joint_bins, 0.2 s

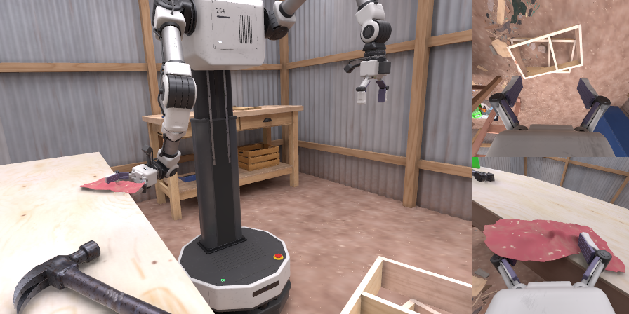R joints 46 11 85 54 105 -160, 246 -516 780, 50 -87 -5, -83 -49 27, 96. L joints 118 0 96 0 -22 0, 563 249 980, 0 0 -100, 0 100 0, 96. Torso joints 817. Camera 1146 -615 1035, -84 49 -22, 51 86 -6

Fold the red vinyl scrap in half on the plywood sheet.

128 123 128 143 123 131 254 128 128 128 128 128 128 255 128
